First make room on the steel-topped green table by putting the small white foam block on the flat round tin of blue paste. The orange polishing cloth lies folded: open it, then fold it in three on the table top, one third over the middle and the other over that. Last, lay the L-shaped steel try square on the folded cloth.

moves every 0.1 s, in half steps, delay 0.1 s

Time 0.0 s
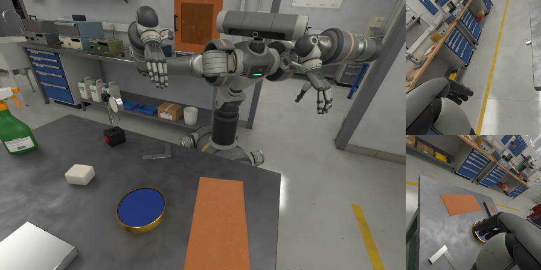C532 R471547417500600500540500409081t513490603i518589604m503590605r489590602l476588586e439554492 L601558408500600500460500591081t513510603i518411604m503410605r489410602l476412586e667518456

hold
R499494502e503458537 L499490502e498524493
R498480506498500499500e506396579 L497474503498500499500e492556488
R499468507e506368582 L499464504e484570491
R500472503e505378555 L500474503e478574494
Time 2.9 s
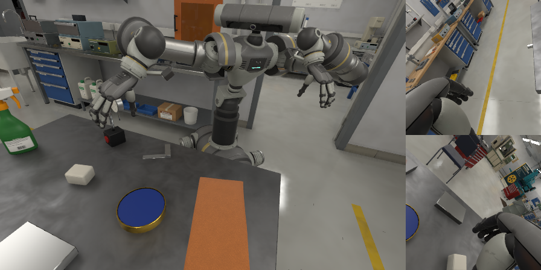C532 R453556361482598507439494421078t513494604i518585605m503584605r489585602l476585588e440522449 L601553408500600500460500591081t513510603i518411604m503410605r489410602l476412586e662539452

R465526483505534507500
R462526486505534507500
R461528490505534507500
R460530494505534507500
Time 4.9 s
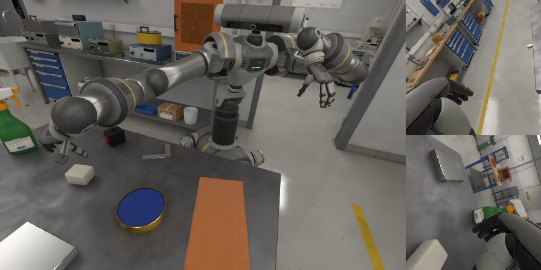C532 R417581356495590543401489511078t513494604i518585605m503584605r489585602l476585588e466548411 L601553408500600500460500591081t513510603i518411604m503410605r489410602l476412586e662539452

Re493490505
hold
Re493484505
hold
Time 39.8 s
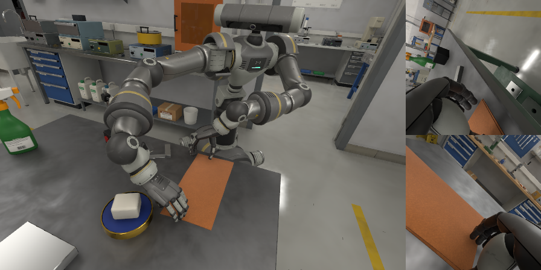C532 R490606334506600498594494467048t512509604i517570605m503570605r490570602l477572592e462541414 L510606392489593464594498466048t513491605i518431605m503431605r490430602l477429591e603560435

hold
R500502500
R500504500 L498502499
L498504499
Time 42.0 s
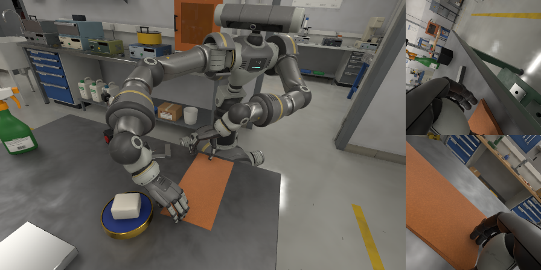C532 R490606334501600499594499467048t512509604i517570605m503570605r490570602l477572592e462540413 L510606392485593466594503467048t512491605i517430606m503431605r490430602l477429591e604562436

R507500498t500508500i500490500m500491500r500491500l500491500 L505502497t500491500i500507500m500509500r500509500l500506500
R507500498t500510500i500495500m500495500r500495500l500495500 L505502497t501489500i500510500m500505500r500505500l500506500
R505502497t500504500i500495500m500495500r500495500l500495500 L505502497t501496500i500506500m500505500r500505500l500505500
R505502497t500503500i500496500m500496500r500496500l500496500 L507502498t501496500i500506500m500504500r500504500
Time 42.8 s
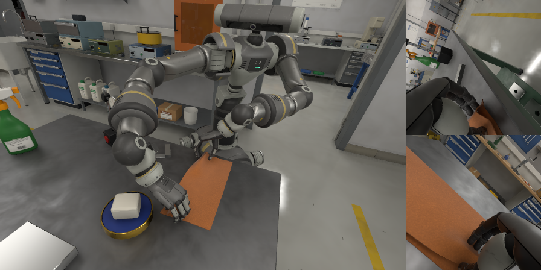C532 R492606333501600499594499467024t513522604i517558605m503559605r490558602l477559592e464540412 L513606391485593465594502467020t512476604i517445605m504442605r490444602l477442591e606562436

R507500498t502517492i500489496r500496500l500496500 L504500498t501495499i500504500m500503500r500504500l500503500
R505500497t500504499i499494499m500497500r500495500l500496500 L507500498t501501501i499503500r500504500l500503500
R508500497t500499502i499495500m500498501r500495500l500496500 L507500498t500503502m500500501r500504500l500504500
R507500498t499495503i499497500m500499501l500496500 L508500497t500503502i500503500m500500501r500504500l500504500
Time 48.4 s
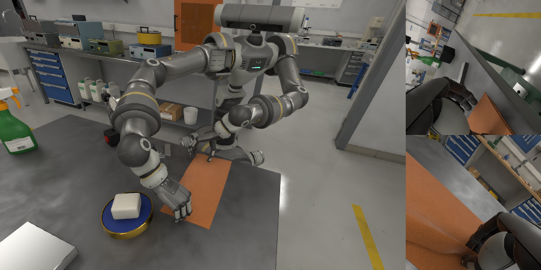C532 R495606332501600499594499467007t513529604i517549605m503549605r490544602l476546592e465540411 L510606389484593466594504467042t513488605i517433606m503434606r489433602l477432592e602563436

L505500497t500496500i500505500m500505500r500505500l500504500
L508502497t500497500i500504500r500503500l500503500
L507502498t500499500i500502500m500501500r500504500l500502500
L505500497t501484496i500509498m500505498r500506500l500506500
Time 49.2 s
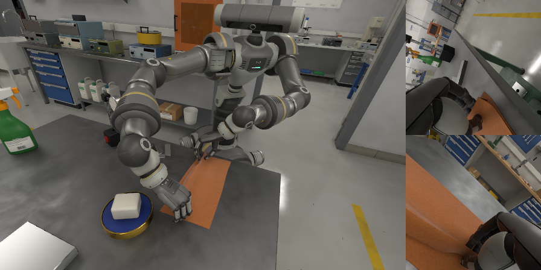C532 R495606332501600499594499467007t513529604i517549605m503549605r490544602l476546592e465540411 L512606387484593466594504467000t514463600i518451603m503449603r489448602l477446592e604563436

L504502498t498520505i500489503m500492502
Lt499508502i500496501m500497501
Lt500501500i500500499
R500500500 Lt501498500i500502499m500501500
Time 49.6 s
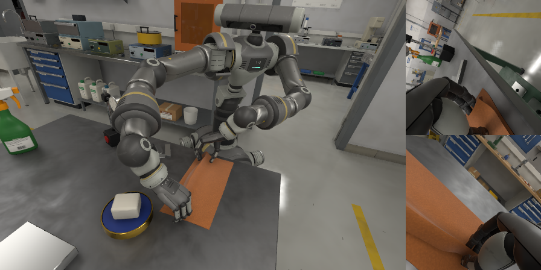C532 R495606332501600499594499467007t513529604i517549605m503549605r490544602l476546592e465540411 L513606387484593466594504467028t512481605i518441606m503441605r489442602l477440592e605563436

Lt501498500
L503500500t501498499
hold
L503500500
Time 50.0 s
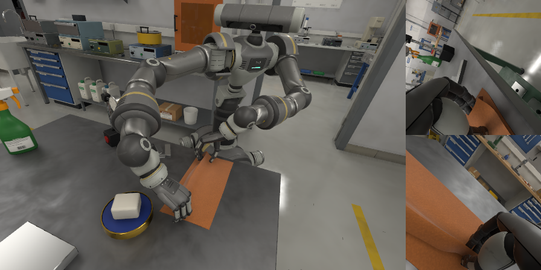C532 R495606332501600499594499467007t513529604i517549605m503549605r490544602l476546592e465540411 L514606387484593466594504467024t513479604i518443605m503442605r489442602l477440592e605563436

hold
Lt500501501
hold
Rt500504499i500498500m500499500 Lt500499501i500502501m500504500r500503500l500503500
Rt501509497i500496499m500498499 L501500498t500495500i500504500m500505500r500505500l500504500
Rt501514495i500493498m500496499 Lt500494500i500505500m500505500r500505500l500505500
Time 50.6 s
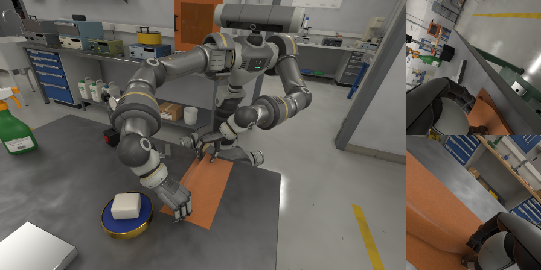C532 R495606332501600499594499467005t513531604i517548605m503548605r490544602l476546592e465540411 L514606387484593466594504467022t513479605i518443606m503444606r489443602l477442592e606563436

Rt501512496i500493498l501499500 L504500498t500494500i500507500m500506500r500505500l500505500
Ri500494498 Lt500495500m500506500r500505500l500506500
Rm501497499r500499500 L503500500t500495500i500506500m500506500r500505500l500506500
Rt501511496i500493498m501496499r500498500l500499500 Lt500495500i500507500m500506500r500506500l500506500
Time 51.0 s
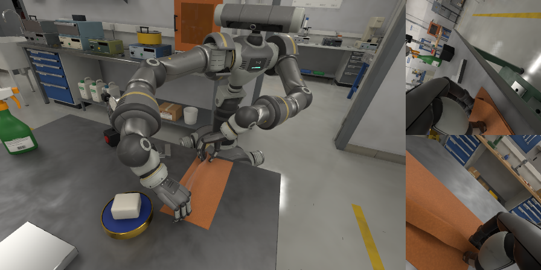C532 R495606332501600499594499467000t514535603i518547605m503547605r490544602l477545592e465540411 L515606387484593466594504467008t513472605i518450606m503451606r489450602l477448592e606563436

Rl500499500 L503500500t500495500i500507500m500506500r500506500l500506500
Lt500495500i500507499m500506500r500506500l500506500
Rt500512495l500499500 L501502498t499494500i500508498m500506500r500506500l500506499
Ri499492497m500496498r500499500l500499500 Li500505498r500506500l500506499
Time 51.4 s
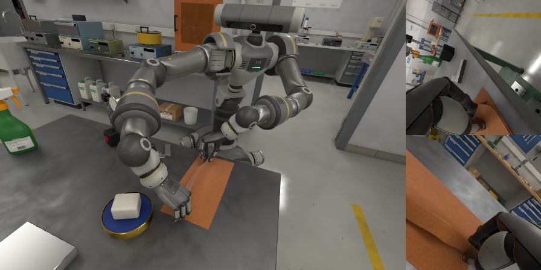C532 R495606332501600499594499467000t514534604i518546605m504546605r490542602l477544592e465540411 L515606387484593466594504467001t513469606i518456606m503456607r489456603l477456592e606563436

Lt500489496i499508497m500505497
R501494498 L503494500t501482494i498511496m501506496l500502500
R503480497 L506482500t502478492i498513495m501507496
R504468495 L507470501t502478492
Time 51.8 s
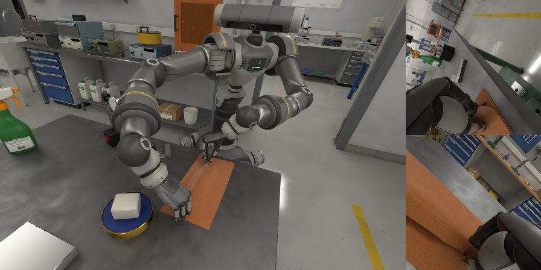C532 R495605332501600499594499467000t514534603i518546605m504546605r490541602l477543592e465540411 L515605387484593466594504467000t513470606i517457606m503458606r489461603l477460592e607563436

R505464494 L507466501e514476493
R504470495 L506472500e512474492
R503486497 L503486500e505486497
hold
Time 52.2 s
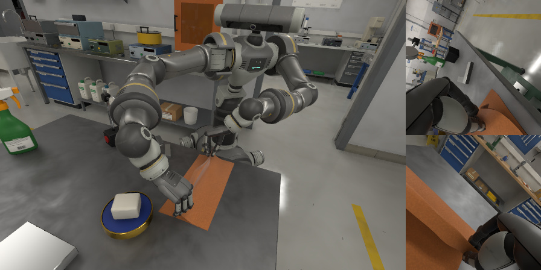C532 R496598331501600499594499467000t514534603i518546605m504546605r490541602l477543592e465538411 L517599387484593466594504467000t512470606i516457605m503458607r489460603l477460592e609559435

R500500500
hold
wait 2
L500500503
hold
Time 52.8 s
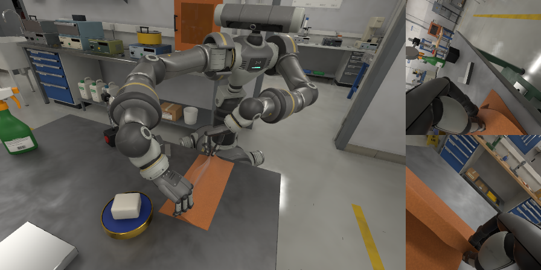C532 R496598331501600499594499467000t514534603i518546605m504546605r490541602l477543592e465538411 L517599387484593466594504467000t512470606i516457605m503458607r489460603l477460592e609558435

hold
hold
R518478494496500502500 L518478494503500500500e514482496
R540458487493500502500 L537456487504500498500e526458491
R558450482490500502500 L554450481507500498500e533456492
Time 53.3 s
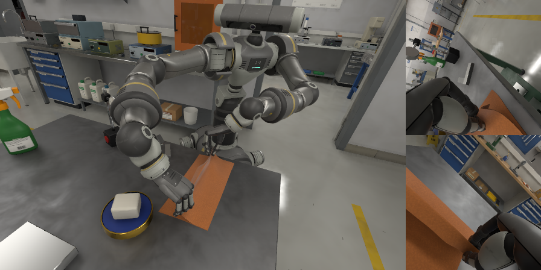C532 R497597330501600498594499467000t514534603i518546605m504546605r490541602l477543592e464537411 L518597387484593467594504467000t512470606i516458605m503458607r489460603l477460592e611557434

R568458480489500504500 L564458478508500497500e536460495
R576474473488500505500 L575474472508500497500e538466499
R582488473488500505500 L577488472510500498500e534482503
R580504474489500504500 L576504473510500498500
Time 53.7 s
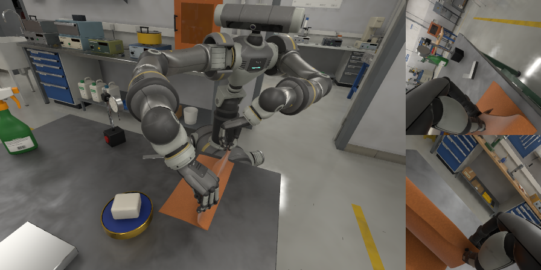C532 R512588325498599490594499467000t514534603i518546605m504546605r490541602l477543592e468533408 L532588382486595472594504467000t512470606i516458605m503458607r489460603l477460592e619548433

R575518475489500504500 L570518474508500497500
R564530478490500502500 L562530477505500497500
R555536482493500502500 L553536482504500498500
R547540482494502500500 L544540485504500498500
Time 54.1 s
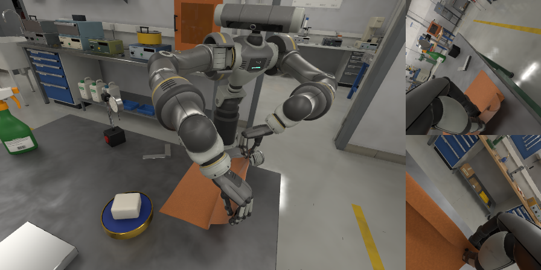C532 R528591320495598482594499467000t514534603i518546605m504546605r490541602l477543592e477533403 L548591376488597477594504467000t512470606i516458605m503458607r489460603l477460592e624550435

R542544486494502500500e537512482 L542544486
R537544487496500502500 L537544487501500498500
R532536488496500502500 L532538491501500498500
R518524494 L518522494
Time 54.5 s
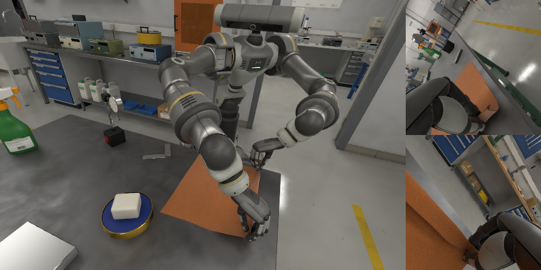C532 R538600316494598479594498467000t514534603i518546605m504546605r490541602l477543592e486537399 L557601373489597479594504467000t512470606i516458605m503458607r489460603l477460592e626555436

L504508498501500498500
R500500500
hold
hold
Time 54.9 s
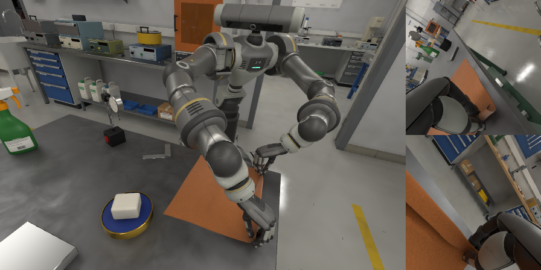C532 R540603316494597478594498467000t514534603i518546605m504546605r490541602l477543592e488538398 L559604372489597480594504467000t512470606i516458605m503458607r489460603l477460592e625556436

hold
hold
R503500500t500510496i499495498m500499499r499502500l499501500 L503500500t502481493i501510496m500505497r500500499l499498501
R507504498t499497500i500505500m500508501r499508501l498510502 L507504498t501495497i502496500m500493499r500493500l496489502
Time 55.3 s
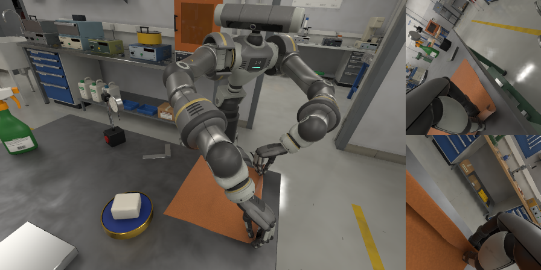C532 R541603316494597478594498467000t514534603i518546605m504546605r490541602l477543592e488539398 L559604372489597480594504467000t512470606i516458605m503458607r489460603l477460592e625556436

R510506498t499481502i500518501m500519501r499523501l499523501 L510506498t500513499i501482502m500481500r499476500l498476502
R511506499t499475501i500520500m500521500r500524500l501525500 L510506498t500520499i500474501m501471501r500473500l500474500
R510504501t499478501i500518500m500516500r501517499 L510504498t500522499i500475499m501479499r501482499
R510504501r501509499l501509498 L510504498t500513499r502491499
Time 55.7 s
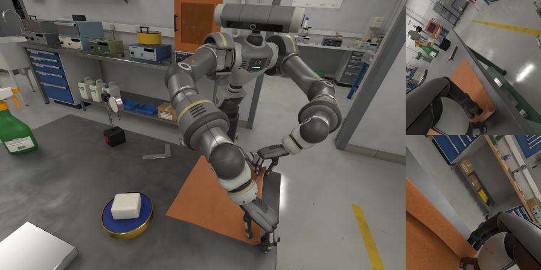C532 R542604315494597478594498467028t513521605i518560606m504562606r489560604l475563593e490539397 L561605372489597480594504467023t512479605i518445608m503441607r488440604l474440594e626556437

R508506499r500505499l501504499 L510504498t500505499r501495499l502494498
R511506499 L511506496t500501500l501496499
R521502494 L521504494e507496501
R533500489r500501500 L532502491e510494501
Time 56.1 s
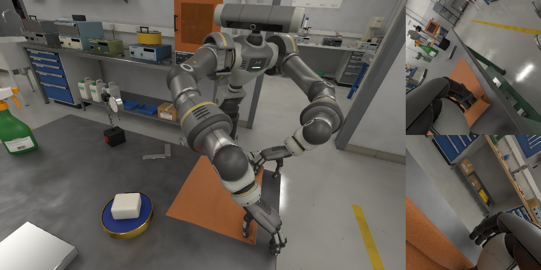C532 R544605315494597478594498467048t512509605i518570606m504569606r489569602l477572592e491540397 L563606371489597480594504467048t512491604i518430605m504431605r490430602l477429592e626557437

R539500489 L539500486e508496499
R539500489 L539498486e506496500
R536492486 L537492487e507492501
R533480489 L533480489e508488499
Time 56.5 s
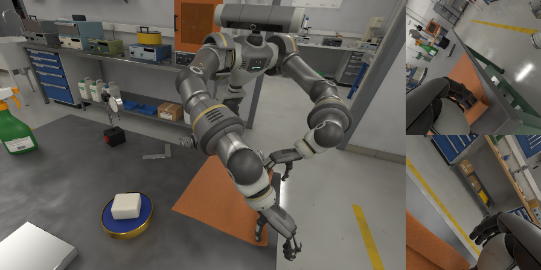C532 R552606313494597478594498467049t512509605i518570606m504569606r489570602l477572592e499541395 L571606369489597480594504467048t512491605i518430605m504430605r490430602l477428592e628556437

R518458494 L518458494e513478498
R498442499 L499442502e517470499
R471452506 L477452514496500499500e517476502
R453474515502498501500 L458474524494500498500e515490505
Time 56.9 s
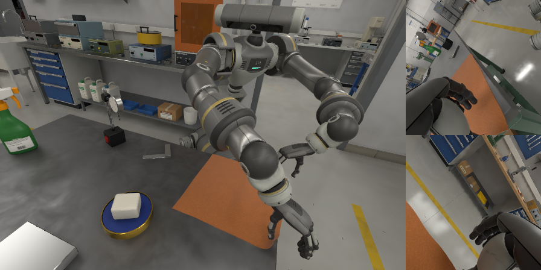C532 R556597311494597478594499467049t512509605i518570606m504569606r489570602l477572592e502537394 L575597367489597480594504467048t512491605i518430605m504431605r490430602l477428592e631551437

R449490514 L455490525495500496500e509496502
R457496510 L462498520497500497500
R475498507 L478498513
R492498503
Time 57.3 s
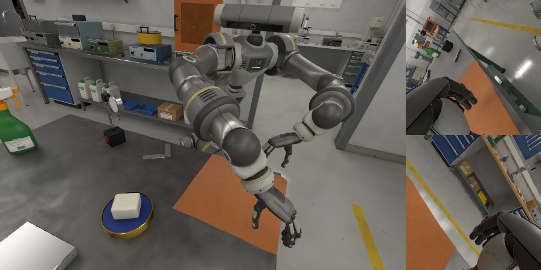C532 R546594314493597478595499467049t512509605i518570606m504569606r489570602l477572592e492534396 L566594372492597476594500467048t512491605i518430605m504431605r490430602l477428592e633550437

R500500500 L500500500
hold
hold
R500498500
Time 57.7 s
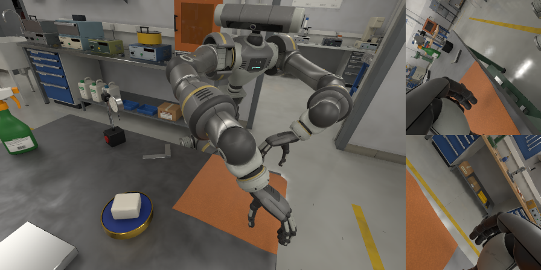C532 R545593314493597478595499467049t512509605i518570606m504569606r489570602l477572592e491534397 L565594373491597476594500467048t512491605i518430605m504431605r490430602l477428592e633550437

L500500500
R500498500
hold
hold
hold
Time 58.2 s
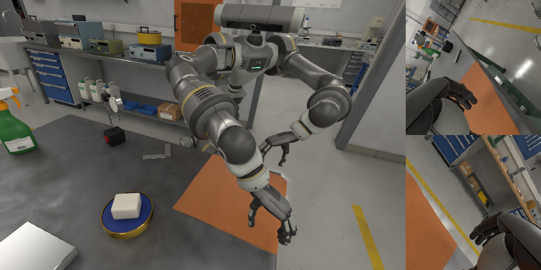C532 R545593314493597478595499467049t512509605i518570606m504569606r489570602l477572592e491534397 L565594373491597476594500467048t512491605i518430605m504431605r490430602l477428592e633550437

R480508511500502500500 L483508504499502502500
R458518524500504500500 L467516508499504502500
R440526535498508499500e435496526 L451522513500506500500
R436530540498508499500e431494533 L449526514502508501500
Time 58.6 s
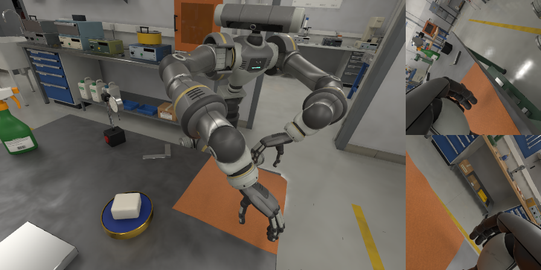C532 R539596318493597478594499465049t512509605i518570606m504569606r489570602l477572592e486534399 L560596374490597476594501465048t512491605i518430605m504431605r490430602l477428592e631551437

R444532537501506498500 L457530513500508503500
R461534527501504498500 L468534509
R480536514500502500500 L483534504500502500500
R493530505 L493528502
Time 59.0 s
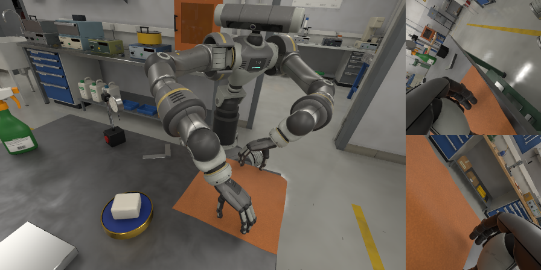C532 R528603325493597478592498461049t512509605i518570606m504569606r489570602l477572592e474534405 L552603377488597477592502461048t512491605i518430605m504431605r490429602l477428592e625555436

R497516500 L500516500
R500504500
hold
hold
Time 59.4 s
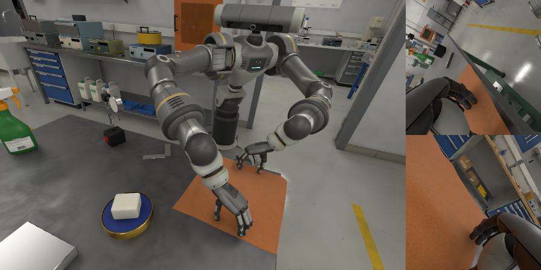C532 R528606325493597478592498461049t512509605i518570606m504569606r489570602l477572592e473536405 L551606377488597477592502461048t512491605i518430605m504431605r490430602l477428592e624557436

hold
hold
hold
R501502498
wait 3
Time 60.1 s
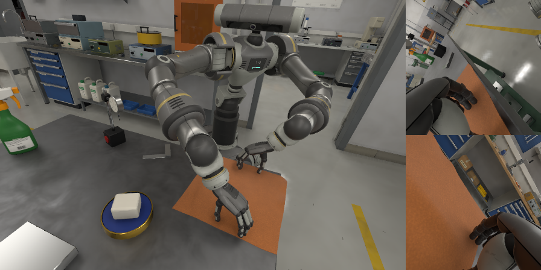C532 R528606325493597478592498461049t512509605i518570606m504569606r489570602l477572592e473536405 L551606377488597477592502461048t512491605i518430605m504431605r490429602l477428592e624557436

hold
R500502500 L500502500
L498504499
R500502500 L498506499
R500504500 L498506499
hold
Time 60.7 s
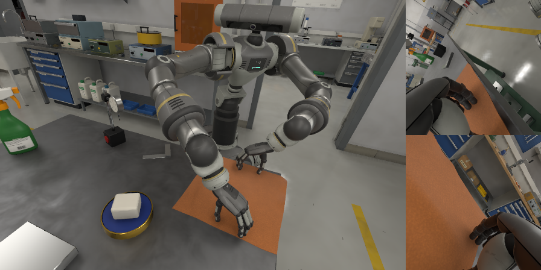C532 R528606325493597478592498461049t512509605i518570606m504569606r489570602l477572592e473536405 L551606377488597477592502461048t512491605i518430605m504431605r490429602l477428592e623558436

L500506500
Rt501501500
hold
R498504499 Lt501499500
hold
Rt501501499 L498506499
R493504496500498500500 L489506498500498500500
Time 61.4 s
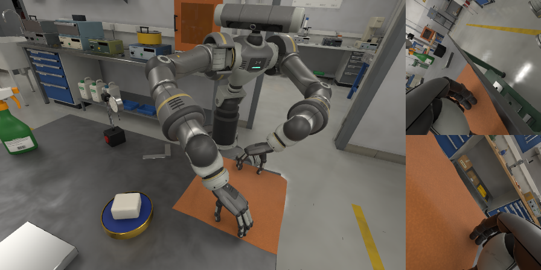C532 R528606325493597478592498461048t512509605i517570605m504569606r489570602l477572592e474536405 L551607377488597477592502461048t512492604i517431605m504431605r490429602l477428592e623558436

R485504495500496500500t502501499 L477506499500494500500i500500501
R481502494500494500500t501500500 L472504499501494498500t501498500
R481502494500494500500i501498499 L470504498500494500500
R483502496500494500500 L471506496500494500500
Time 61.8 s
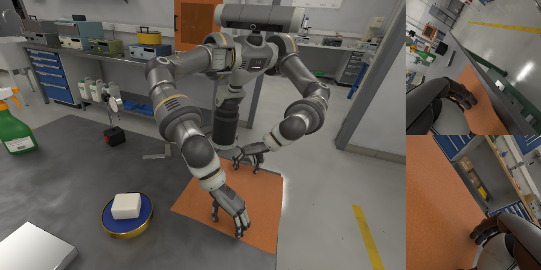C532 R526606324494597478593498464048t513510604i517571605m504569606r489570602l477572592e473538405 L547606377489597477593502464048t512491604i517432606m504431605r490429602l477428592e621558436

R485502495500494500500t500499501 L474506499500494500500t501499500i501498500
R490502496 L484506500
R497502497i499501501 L494506500
Rt500498500
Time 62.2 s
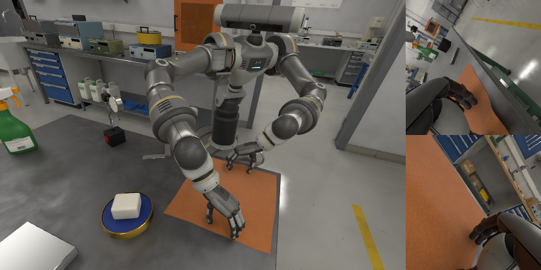C532 R523606324495597478594497467047t513510604i518569604m504569606r489570602l477572592e472539406 L542606376489596476595503467047t513491604i518431606m504431605r490430602l477428592e618558435

hold
Li500499499
R501492498 L500494500t501500500
R503472497 L504472498
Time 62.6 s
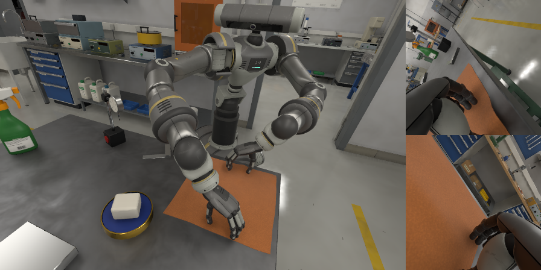C532 R523606324495597478594498467048t513509604i517570605m504569606r489570602l477572592e472539406 L542606376489596476595503467047t513491604i518430605m504431605r490430602l477428592e618558435

R519456490500500500500 L524458494
R551460481502502501500t500501500 L557462489500504497500t499500500e534472500
R576474470500504503500 L584474483500506497500i500501500e541478504
R580484466500506503500 L591482478500506497500e542486507
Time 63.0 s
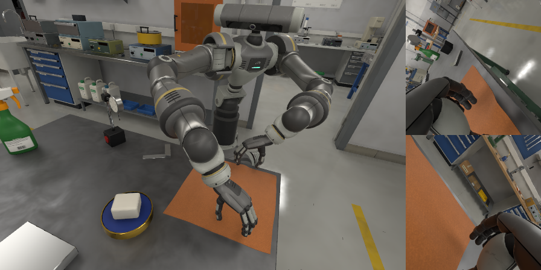C532 R530598320494597478594498466049t513509604i517570606m504569606r489570602l477572592e476536404 L551599374490597476594501466048t513491604i518430605m504431605r490429602l477428592e622554435

R569484472502506501500 L578484483e534490506
R551486481 L557486489500502500500e524492505
R530492486499502502500 L536494492500502500500
hold
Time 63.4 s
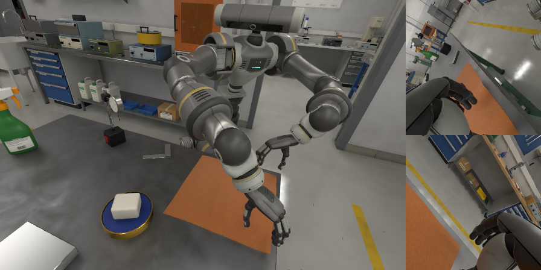C532 R544595315492597479593500463048t513509604i517570606m504569606r489570602l477572592e489534398 L566595371490597476593501463047t513491604i518431605m504431605r490429602l477428592e630551436

R501500498 L501500498
hold
hold
R500502500
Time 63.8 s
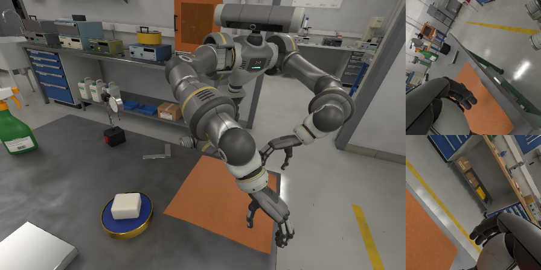C532 R544595314491597478593500463048t513509604i517570606m504569606r489570602l477572592e490534397 L567595371490597476593500463047t513491604i518431605m504431605r490429602l477428592e631551437

hold
R499504502
L500502500
hold
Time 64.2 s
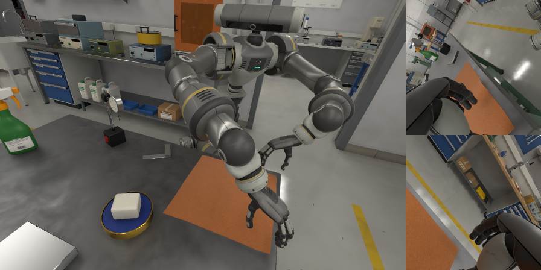C532 R544595315492597478593500463048t513509604i517570606m504569606r489570602l477572592e490534397 L567595371490597476593500463047t513491604i518431605m504431605r490429602l477428592e630551437

hold
hold
R503518500501498498500 L500518500500498503500
R504534498 L500534500503496505500
R504540498500498500500e512516495 L500540500
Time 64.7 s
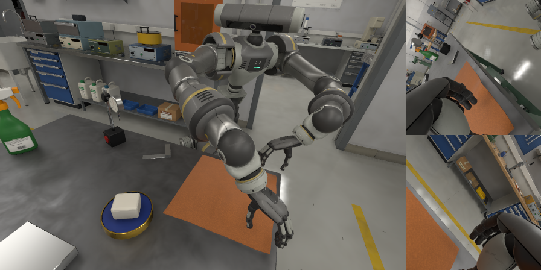C532 R544597315492597479593499463048t513509604i517570606m504569606r489570602l477572592e491535397 L567597371489596476593501463047t513491604i518431605m504431605r490429602l477428592e630552437

R504532498 L498532499500500503500
R503524500 L499526502
R502524501 L500522500
R500516500 L500516500
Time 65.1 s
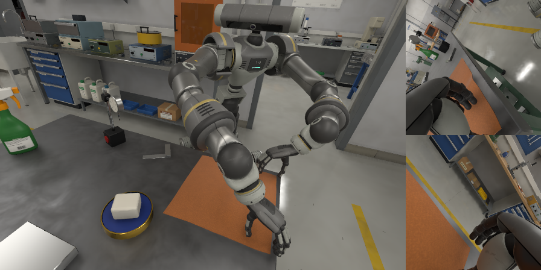C532 R545604314492597479593499464048t513509604i517570606m504569606r489570602l477572592e493539396 L567604371487597477593504464047t513491604i518431605m504431605r490429602l477428592e629557438

hold
hold
hold
hold
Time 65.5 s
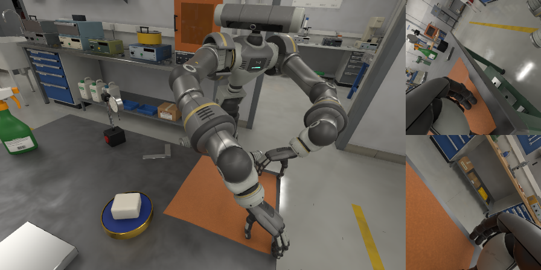C532 R545606314492597478593499464048t513509604i517570606m504569606r489570602l477572592e493540396 L567606371487597477593504464047t513491604i518431605m504431605r490429602l477428592e629558438

hold
hold
R500498500 L503498500
hold
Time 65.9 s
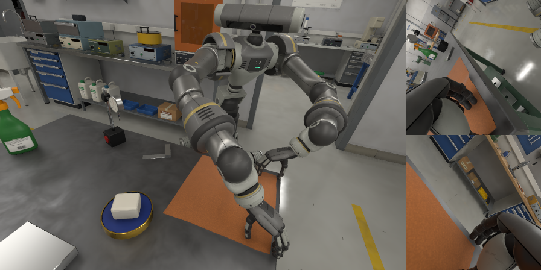C532 R545606314492597479593499464048t513509604i517570606m504569606r489570602l477572592e493540396 L567606371487597477593504464047t513491604i518431605m504431605r490429602l477428592e629558438

hold
hold
R500502500 L498502499
R498506499 L498506499
R500508497 L498508499
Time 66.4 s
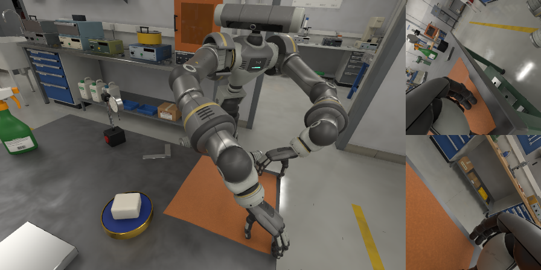C532 R545606314492597479593499464048t513509604i517570606m504569606r489570602l477572592e493540396 L567606371487597477593504464047t513491604i518431605m504431605r490429602l477428592e629558438

R500510497 L500510497
R501510498
R498512499
L500510497
